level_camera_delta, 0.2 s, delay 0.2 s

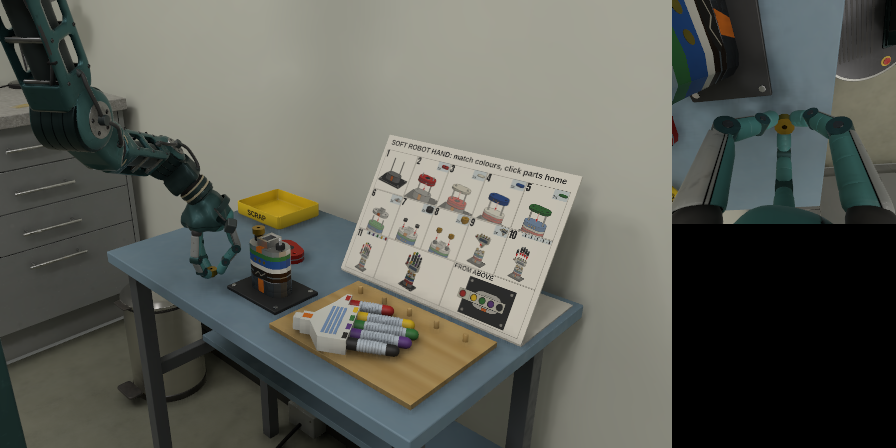R -251 549 1119, 0 100 0, -99 0 -16, 17, tips 0 -16 151, 14 8 151, -16 9 152. Base. Camera 590, 0 38 93, 100 1 0

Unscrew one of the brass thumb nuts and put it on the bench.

R499522500500500500485t500517491i480489488m524486485 B500500500
